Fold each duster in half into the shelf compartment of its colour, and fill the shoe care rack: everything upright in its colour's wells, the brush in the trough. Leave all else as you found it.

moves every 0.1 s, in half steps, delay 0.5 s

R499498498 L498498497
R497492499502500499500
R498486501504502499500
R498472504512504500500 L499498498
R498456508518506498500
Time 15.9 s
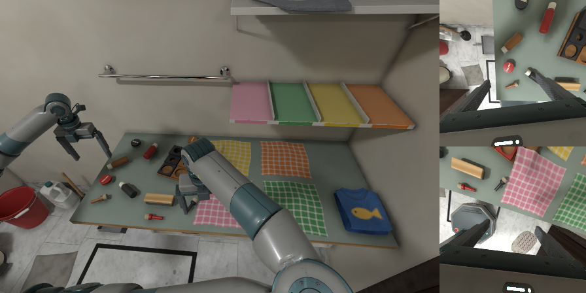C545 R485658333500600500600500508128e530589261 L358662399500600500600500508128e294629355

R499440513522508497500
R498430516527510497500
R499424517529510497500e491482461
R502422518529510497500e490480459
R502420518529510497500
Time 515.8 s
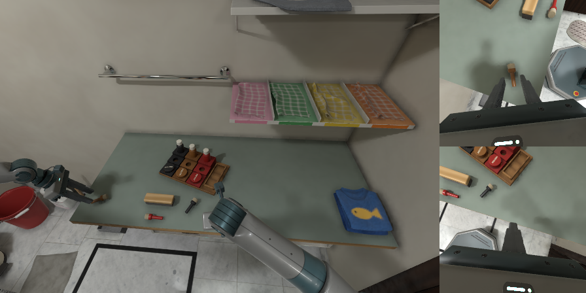C545 R500675330497593537600500507000e568635256 L350698372540590515535500406042e266595315

L502502499
L502506499
L502510499501500497500
L503512498
L503514498
L503512498
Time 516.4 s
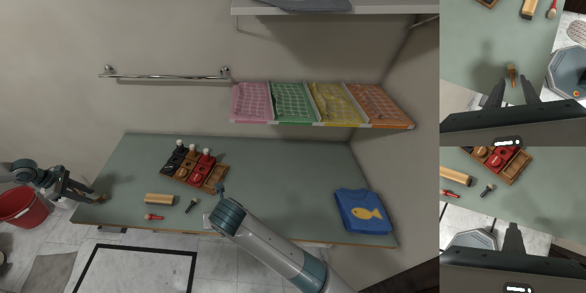C545 R500675330497593537600500507000e568635256 L351698372540590515535500406042e266595315

L502512499
L502510499
L502512499
L502512499
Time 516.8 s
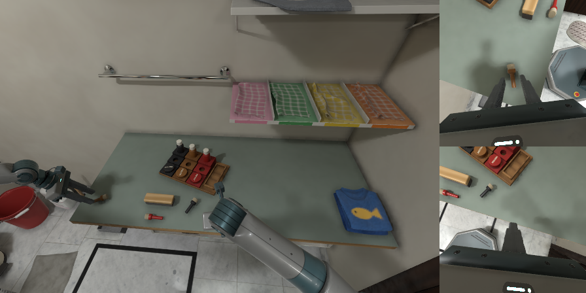C545 R500675330497593537600500507000e568635256 L351700372542590515535500406042e267596316

L502512499
L502512499
L501514497
L499514498
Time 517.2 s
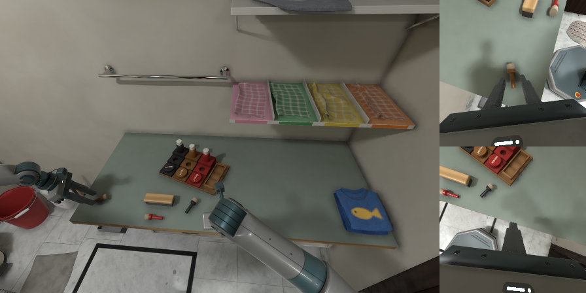C545 R500675330497593537600500507000e568635256 L351702372542590515535500406042e267597317

L499510498
hold
hold
hold
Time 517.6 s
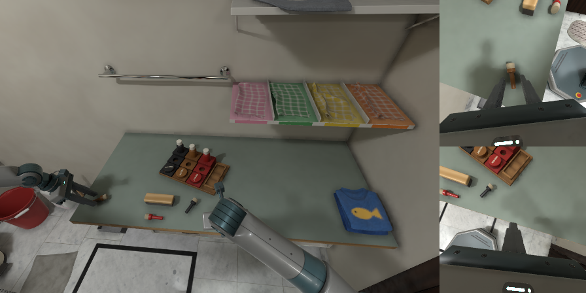C545 R500675330497593537600500507000e568635256 L352705373542590515535500406042e268598318

L502498499500498500460
L502498499500498500460
L502498499500500500468
L501498497
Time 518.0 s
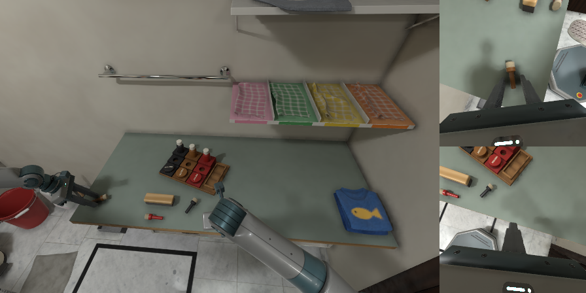C545 R500675330497593537600500507000e568635256 L351707373542590515535500406042e268598319

hold
hold
L502486499
L504472499
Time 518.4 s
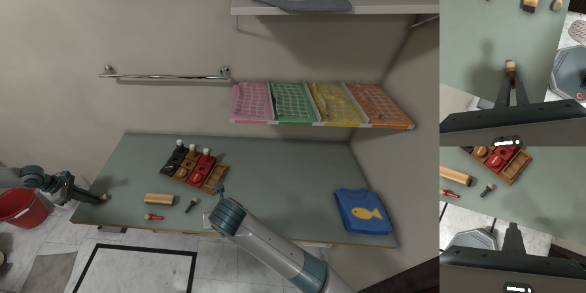C545 R500675330497593537600500507000e568635256 L351707373542590515535499406013e268598319

L510452501503502501500
L517442501506506501500
L529444507513514501500
L540454514522524500500
L550466522527530501500
